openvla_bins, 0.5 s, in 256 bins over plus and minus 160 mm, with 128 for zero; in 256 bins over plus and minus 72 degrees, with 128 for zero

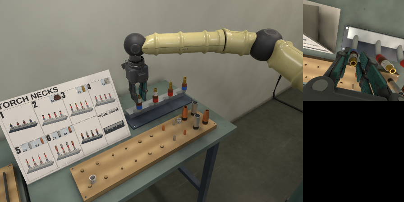R -57 -21 923, 1 81 58, 86 -30 40, 26. Camera 643, -2 -81 -58

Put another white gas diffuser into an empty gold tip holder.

128 122 124 128 128 128 81
